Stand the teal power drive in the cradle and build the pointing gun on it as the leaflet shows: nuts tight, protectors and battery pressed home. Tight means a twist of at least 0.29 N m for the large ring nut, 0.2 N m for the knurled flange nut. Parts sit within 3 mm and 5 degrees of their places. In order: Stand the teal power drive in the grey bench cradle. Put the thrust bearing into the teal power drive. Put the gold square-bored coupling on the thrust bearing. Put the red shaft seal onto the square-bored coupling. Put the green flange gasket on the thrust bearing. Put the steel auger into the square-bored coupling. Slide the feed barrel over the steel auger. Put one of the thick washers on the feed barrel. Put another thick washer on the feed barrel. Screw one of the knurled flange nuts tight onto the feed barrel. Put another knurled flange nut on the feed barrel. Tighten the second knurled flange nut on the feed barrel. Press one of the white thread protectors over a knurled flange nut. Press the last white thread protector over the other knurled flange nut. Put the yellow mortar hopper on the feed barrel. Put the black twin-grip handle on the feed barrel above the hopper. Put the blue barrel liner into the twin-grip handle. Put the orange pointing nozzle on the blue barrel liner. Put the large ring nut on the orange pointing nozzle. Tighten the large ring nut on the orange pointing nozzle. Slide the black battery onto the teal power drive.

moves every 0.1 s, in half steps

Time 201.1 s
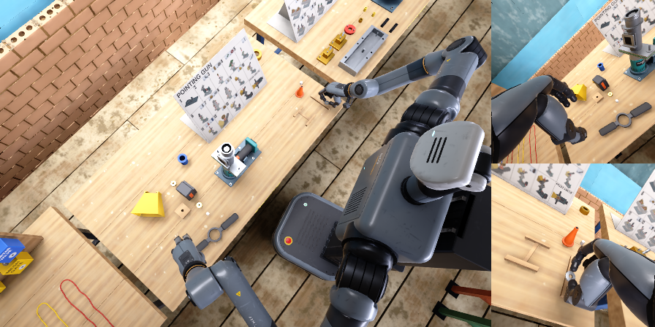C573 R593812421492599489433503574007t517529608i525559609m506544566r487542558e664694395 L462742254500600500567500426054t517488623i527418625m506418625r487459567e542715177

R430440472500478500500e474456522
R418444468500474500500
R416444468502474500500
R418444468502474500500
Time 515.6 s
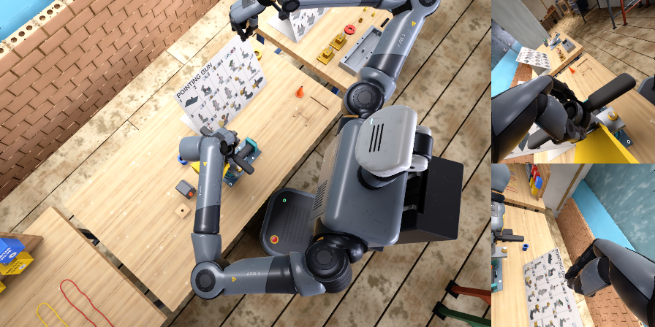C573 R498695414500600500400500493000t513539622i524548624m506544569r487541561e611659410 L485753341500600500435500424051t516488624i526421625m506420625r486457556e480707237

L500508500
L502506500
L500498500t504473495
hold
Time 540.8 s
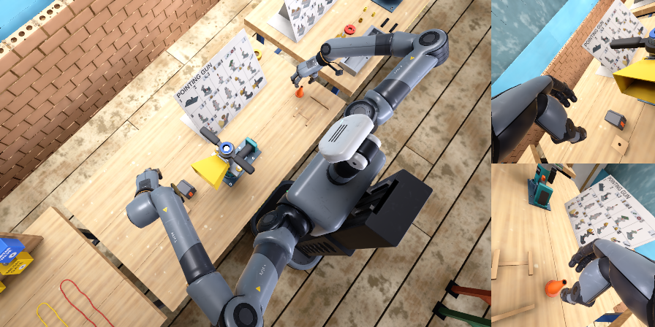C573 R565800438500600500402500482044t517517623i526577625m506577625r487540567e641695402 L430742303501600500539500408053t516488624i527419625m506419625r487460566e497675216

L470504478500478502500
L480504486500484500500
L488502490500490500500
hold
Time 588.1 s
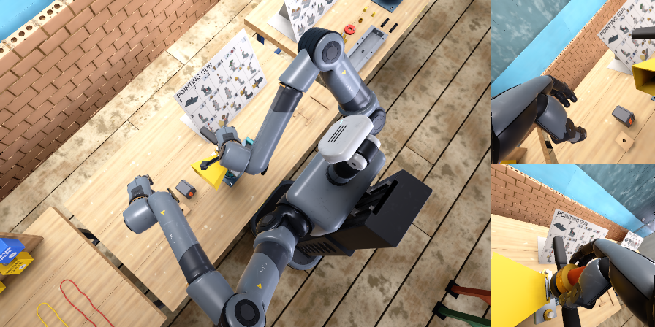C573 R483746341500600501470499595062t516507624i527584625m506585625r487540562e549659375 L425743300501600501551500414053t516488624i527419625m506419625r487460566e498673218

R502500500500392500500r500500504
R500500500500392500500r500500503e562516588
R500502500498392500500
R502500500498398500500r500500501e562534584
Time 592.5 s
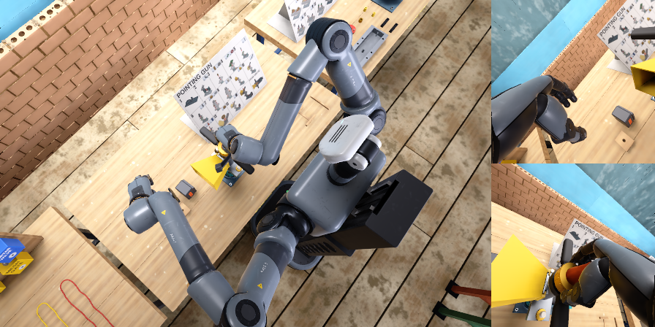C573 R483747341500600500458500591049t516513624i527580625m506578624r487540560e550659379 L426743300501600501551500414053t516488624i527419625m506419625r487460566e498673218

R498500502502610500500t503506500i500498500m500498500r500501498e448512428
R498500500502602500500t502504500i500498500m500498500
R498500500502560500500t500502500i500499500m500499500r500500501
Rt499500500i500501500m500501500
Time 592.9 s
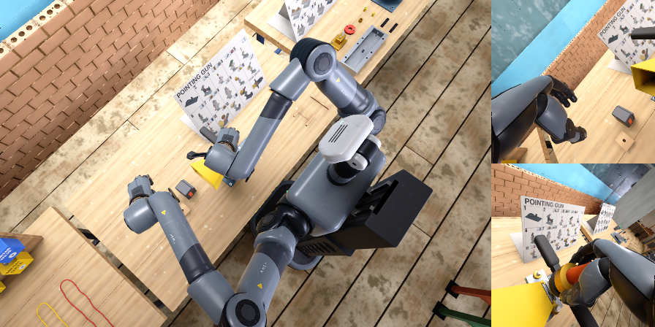C573 R483747341500600501523499597051t516513624i527580625m506579625r487541558e542662367 L425743300501600501551500414053t516488624i527419625m506419625r487460566e498673218

R500500502500500500500t500499500
R500500502500490500500t501499500i500502500m500502500
R500500500500452500500t501498500i500503500m500503500
R500500500500414500500t501496500i500505500m500506500r500500501
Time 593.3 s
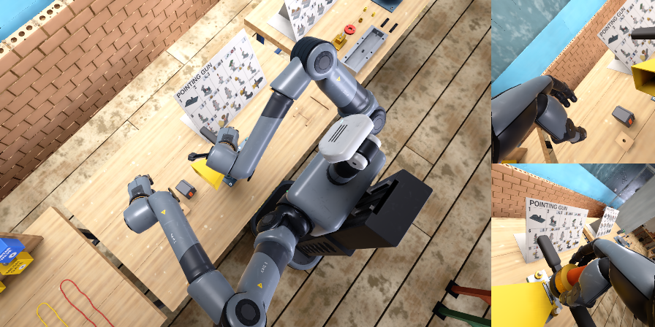C573 R483747341500600501508499600055t516510624i527582625m506581625r487541559e543661369 L425743300501600501551500414053t516488624i527419625m506419625r487460566e498673218

R502500500500396500500r500499504e550482560
R504498500500392500500t501498500r500500505
R502498500500392500500r500500505e560502582
R500500500498390500500
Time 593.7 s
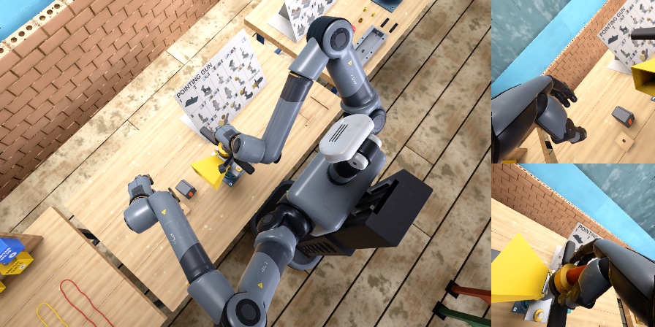C573 R483746341500600501434499575062t517507624i527586625m506586625r487540564e554659384 L426743300501600501551500414053t516488624i527419625m506419625r487460566e498673218

R502502500498392500500r500500502e564526592
R502500500498400500500
R502498500500436502500
hold
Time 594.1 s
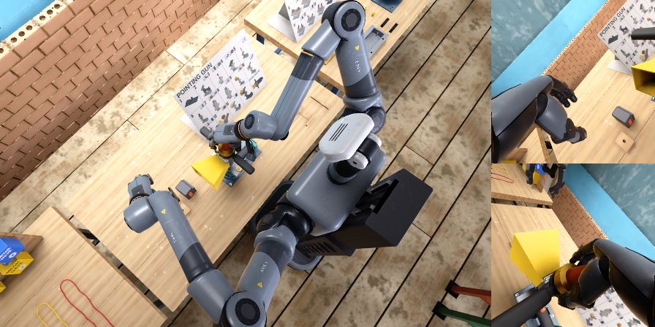C573 R483747341500600501401500517062t517507624i527586625m506586625r487540566e565665400 L426743300501600501551500414053t516488624i527419625m506419625r487460566e498673218

hold
hold
hold
hold
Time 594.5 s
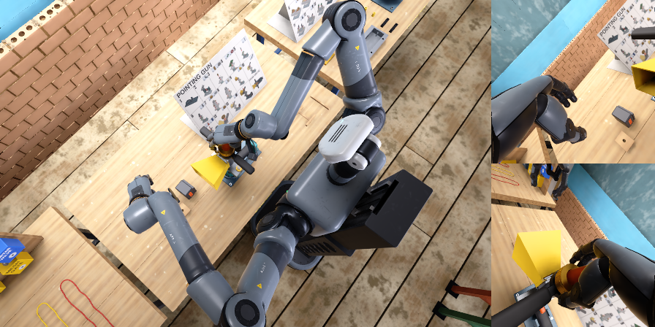C573 R483747341500600501401499516062t517507624i527586625m506586625r487540566e565665401 L425743300501600501551500414053t516488624i527419625m506419625r487460566e498673218

hold
R500500500
hold
hold
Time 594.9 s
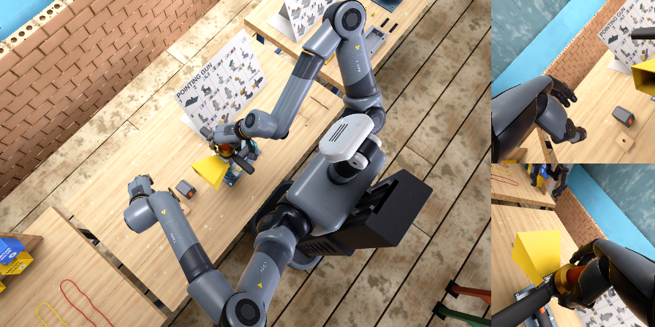C573 R483747341500600501401499516062t517507624i527586625m506586625r487540566e565665401 L425743300501600501551500414053t516488624i527419625m506419625r487460566e498673218

hold
R500500500500506500500
R500500500
hold
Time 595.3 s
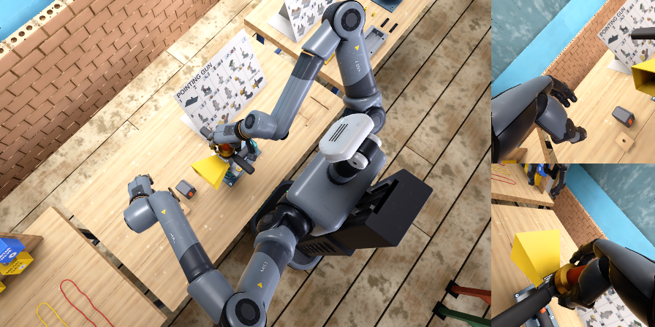C573 R483747341500600501402499519062t517507624i527586625m506586625r487540566e565665400 L425743300501600501551500414053t516488624i527419625m506419625r487460566e498673218

hold
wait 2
Rt500502500i500498500m500497500
Rt500504500i500496500m500495500
Rt500504500i500496500m500495500
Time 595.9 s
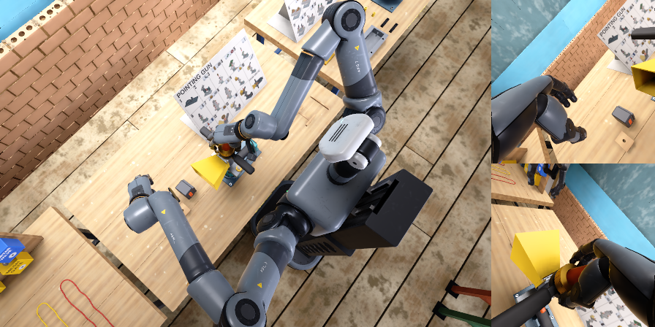C573 R483747341500600501402499519059t517509624i527584625m506584625r487540566e565665400 L425743300501600501551500414053t516488624i527419625m506419625r487460566e498673218

Rt500504500i500495500m500495500
Rt500504500i500495500m500495500
Rt500499500i500495500m500495500
Rt500499500i500499500m500499500
Rt500507500i500497500m500497499r500500499
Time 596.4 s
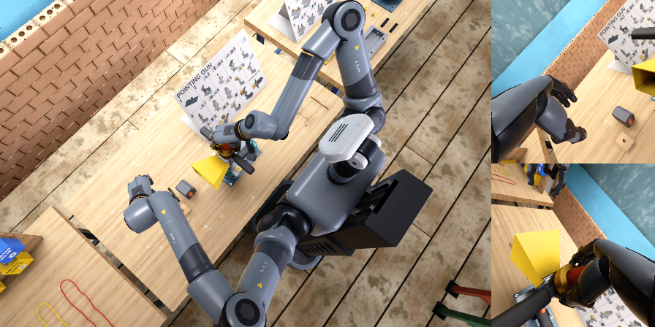C573 R483747341500600501402499519053t517510624i526579625m506579625r487540566e565665400 L425743300501600501551500414053t516488624i527419625m506419625r487460566e498673218

Rt501516498i500494499m500494498r500500497
Rt501520498i499492499m500492498
R502500500500504500500r500500497
R500500500500520500500t501519497i499489498m500489497r500500497
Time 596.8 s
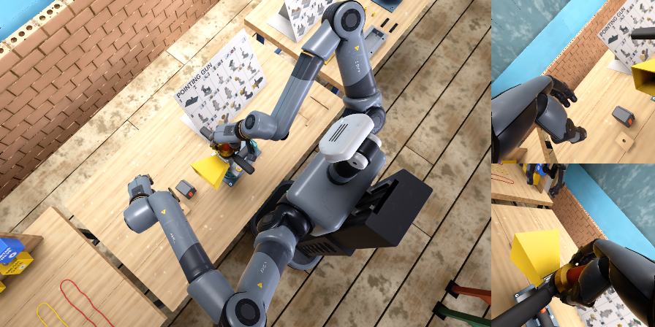C573 R483747341500600501402499522049t516513624i526579625m506578625r487540563e565665400 L425743300501600501551500414053t516488624i527419625m506419625r487460566e498673218

R500500500500534500500t502519497e484482470
R500498500500542500500m500489498r500500497
R500498500500544500500
R500498500500542500500i499490499r500501497
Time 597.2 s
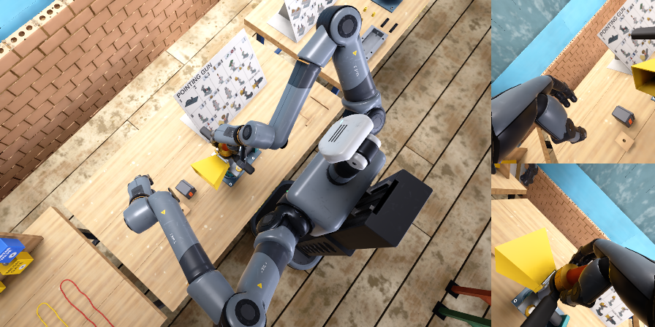C573 R483747341500600501414499551049t516513624i526578624m506578625r487540559e560662394 L425743300501600501551500414053t516488624i527419625m506419625r487460566e498673218

R500498500500540500500
R500498500500524500500
R502498498500508500500r500501499
hold
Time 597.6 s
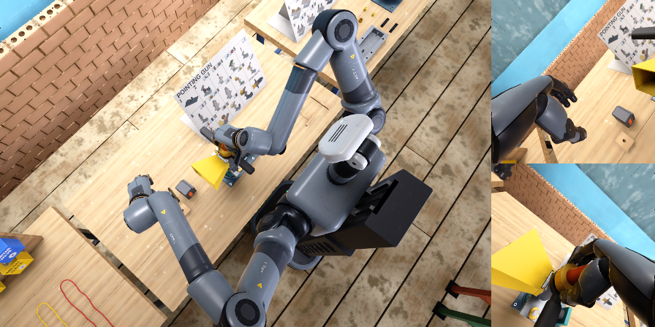C573 R483747341500600501423499563049t516513624i526578625m506578625r487542557e557661389 L425743300501600501551500414053t516488624i527419625m506419625r487460566e498673218

hold
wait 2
R500498500
R500498500500508500500
R500498500500522500500e490492478
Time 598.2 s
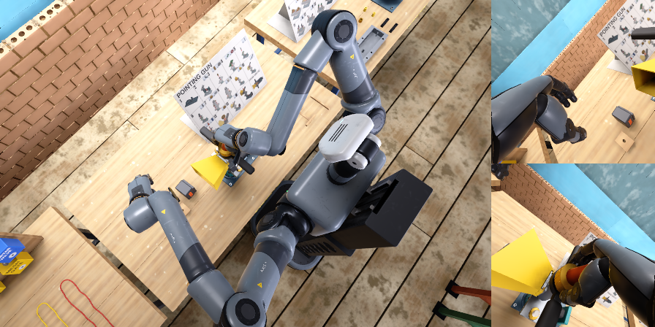C573 R483747341500600501425499567049t516513624i526578625m506578625r487542557e557660389 L425743300501600501551500414053t516488624i527419625m506419625r487460566e498673218

R500498500500530500500
R500498500500534500500
R500498500500536500500
R500498500500534500500
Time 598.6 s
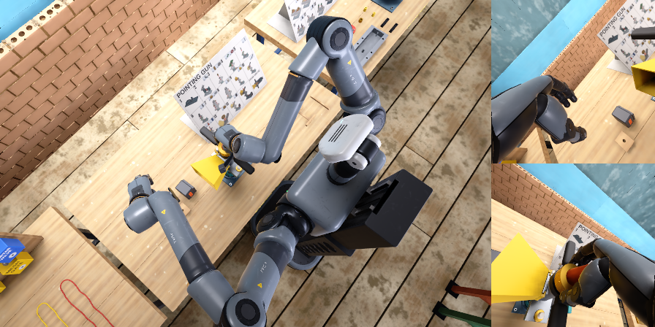C573 R483747341499600501445499584049t516513624i526578625m506578625r487542557e553659383 L425743300501600501551500414053t516488624i527419625m506419625r487460566e498673218

R500498498500534500500
R500498498500534500500
R500498500500526500500
Re496496488
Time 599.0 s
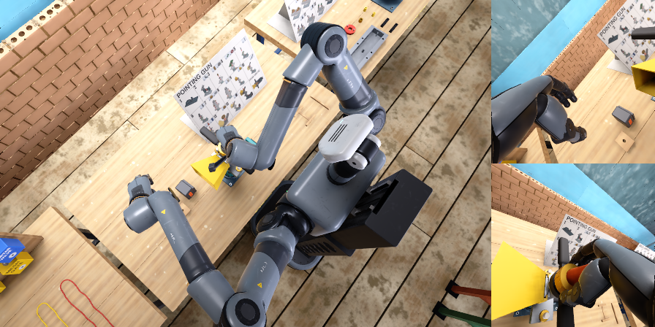C573 R483747341499600501464499593049t516513624i526578625m506578625r487542557e549659378 L425743300501600501551500414053t516488624i527419625m506419625r487460566e498673218

Rt504520497r500501499
hold
hold
R500498498
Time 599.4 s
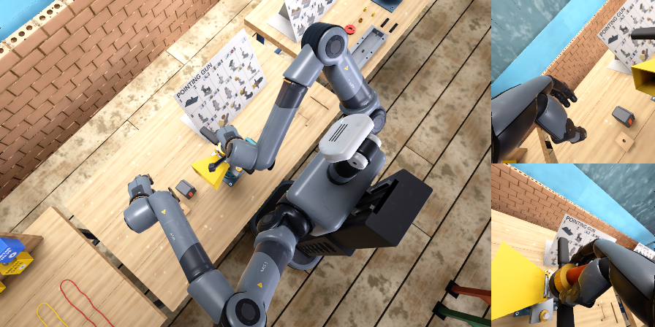C573 R483747341500600501464499593049t517513624i526578625m506577625r486543556e549659377 L425743300501600501551500414053t516488624i527419625m506419625r487460566e498673218

R500498498500502500500
hold
hold
R500498500498514500500
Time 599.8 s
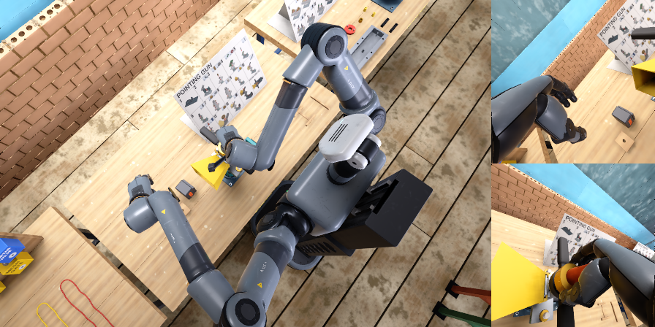C573 R483747341500600501466499594049t517513624i526578625m506577625r486543556e549659377 L425743300501600501551500414053t516488624i527419625m506419625r487460566e498673218

R500498500498528500500
R500498498500534500500
R500498498500534500500
R500498500500534500500
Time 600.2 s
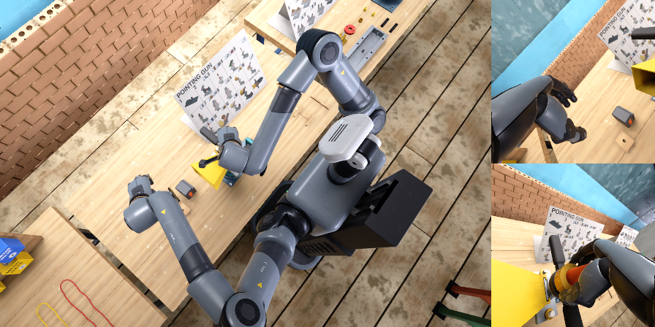C573 R483747341499600501490499600049t517513624i526578625m506577625r486543556e546660373 L425743300501600501551500414053t516488624i527419625m506419625r487460566e498673218

R500498500500536500500
R498498500500536500500
R498498500500532500500
R500498500500520500500
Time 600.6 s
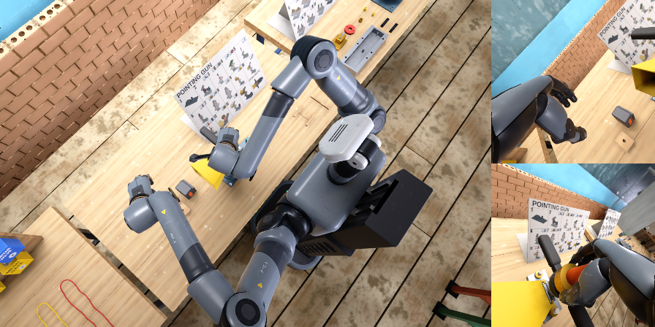C573 R483747341500600501515499599049t517513624i526578625m506577625r486543556e542662369 L425743300501600501551500414053t516488624i527419625m506419625r487460566e498673218

hold
hold
Rt501520497
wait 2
Rt501510499i500495499m500495499
Rt501500500i500499500m500499500
Rt500499500i500501500m500501500
Rt500499500i500502500m500502500
Rt500499500i500502500m500502500
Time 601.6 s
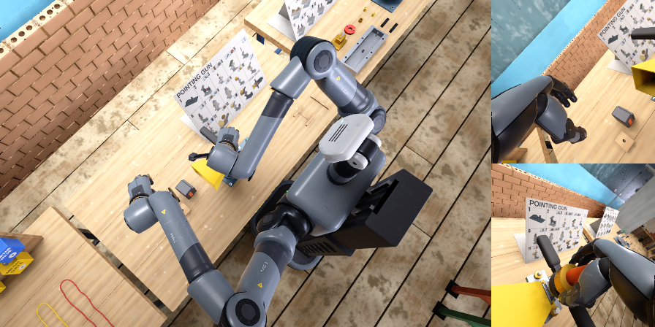C573 R483746341499600501516499599053t517510624i527580625m506580625r486543556e542662369 L425743300501600501551500414053t516488624i527419625m506419625r487460566e498673218

Rt500498500i500503500m500503500
Rt500494500i501506500m500507500r500498504
Rt500496500r500497506
Rt500498500r500498507
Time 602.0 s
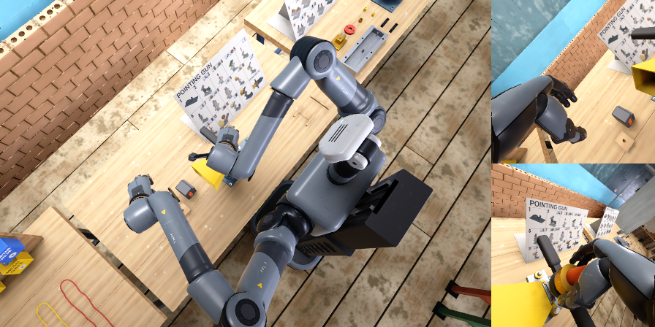C573 R483746341499600501516499599064t517506624i527586625m506586625r487540561e542662369 L425743300501600501551500414053t516488624i527419625m506419625r487460566e498673218

Rt500501500i500501500r500500506
Rr500500504
hold
Rr500500501
Rr500500501
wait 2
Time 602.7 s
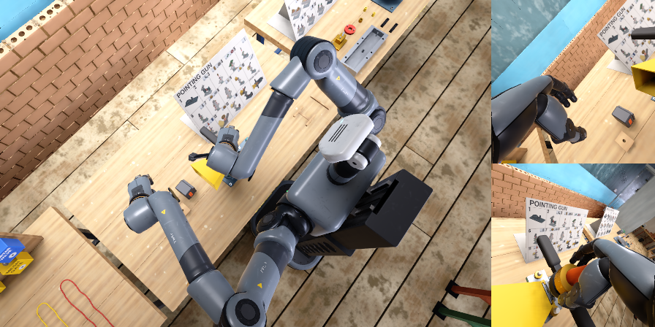C573 R483746341500600501516499599063t517507624i527586625m506587625r487540567e542662369 L425743300501600501551500414053t516488624i527419625m506419625r487460566e498673218

hold
hold
R500500498
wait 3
R500500500500498500500
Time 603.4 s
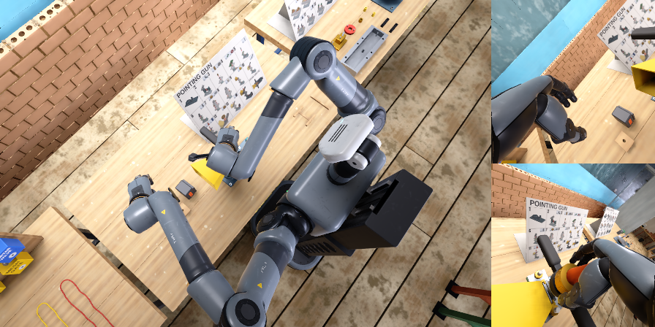C573 R483746341500600501516499599063t517507624i527586625m506587625r487540567e542662369 L425743300501600501551500414053t516488624i527419625m506419625r487460566e498673218

hold
R500500500500498500500
R500500500500490500500e506494500
R500500500500456500500e522486518
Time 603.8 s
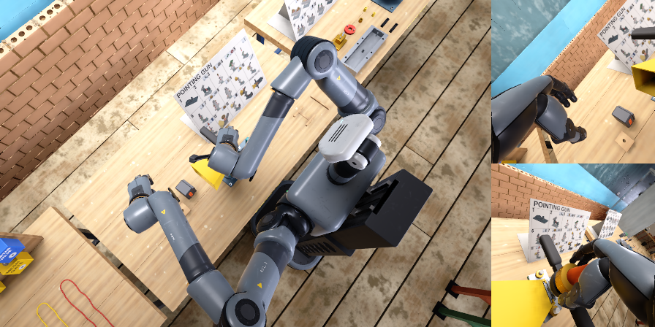C573 R483747341500600501507499600063t517507624i527586625m506587625r487540567e543661369 L425743300501600501551500414053t516488624i527419625m506419625r487460566e498673218

R500500502500422500500
R502498502498406500500
R502500500498402500500e552494568
R502500500500400500500
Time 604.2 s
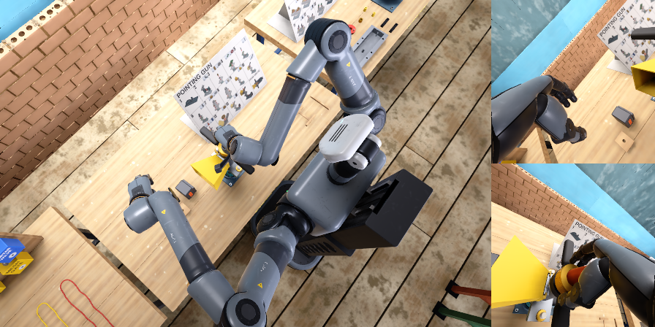C573 R483747341500600501441499580063t517507624i527586625m506587625r487540567e551659380 L426743300501600501551500414053t516488624i527419625m506419625r487460566e498673218

R502500498500408500500
R502500500500444502500
R502500502498480502500
hold
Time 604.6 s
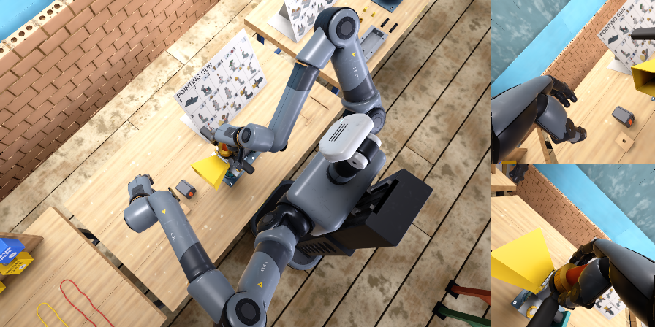C573 R483747341500600501417499555063t517507624i527586625m506587625r487540567e559661392 L425743300501600501551500414053t516488624i527419625m506419625r487460566e498673218

hold
hold
R500500500
hold
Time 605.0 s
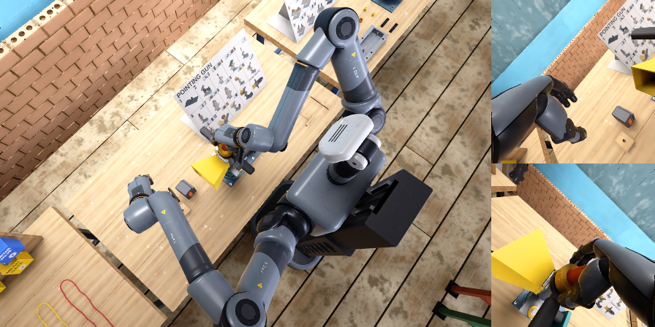C573 R483747341500600500417499555063t517507624i527586625m506587625r487540567e559661392 L425743300501600501551500414053t516488624i527419625m506419625r487460566e498673218

R498500500
Rt500505500i500495500m500495500
hold
Ri500495500m500495500
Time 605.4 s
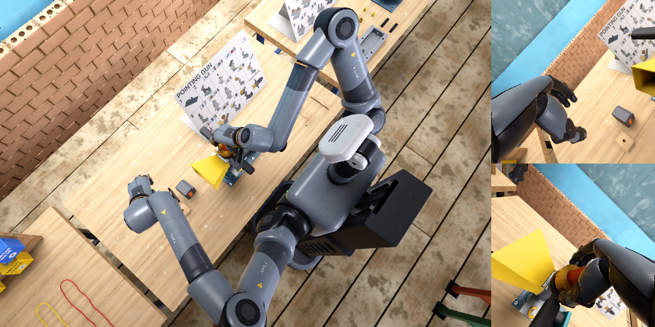C573 R483747341500600500417499555055t517511624i527582625m506583625r487540567e558662392 L425743300501600501551500414053t516488624i527419625m506419625r487460566e498673218

Rt500504500i500495500m500494500
Rt500499500i500495500m500494500
Ri500495500m500499499
Rt500504500i500499500m500498499
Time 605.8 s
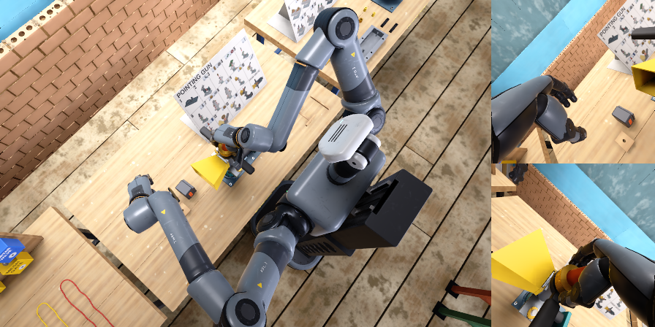C573 R482747341500600500417499555053t517510624i526578625m506580625r487540567e558662392 L425743300501600501551500414053t516488624i527419625m506419625r487460566e498673218

Rt501513499i500497499m500495498r500500498
Rt501520498i500493499m500492498r500500497
Rt501519497i499492499m500491498
R500500500500510500500t501519497i499490499m500489498r500500497
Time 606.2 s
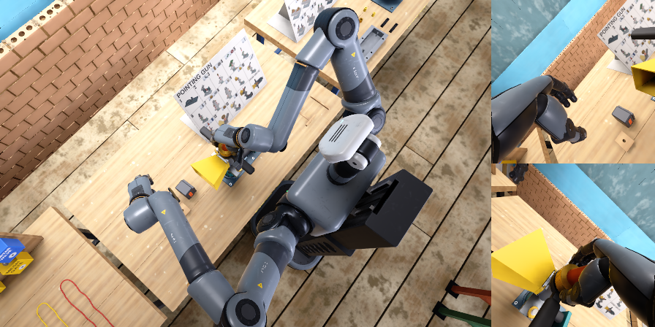C573 R483747341500600500417499556049t517513624i526579625m506579624r487540564e558662392 L425743300501600501551500414053t516488624i527419625m506419625r487460566e498673218

R500500502500528500500r500500497e484488472
R500500502500540500500r500500497
R500500500500542498500r500500497
R500500500500542498500
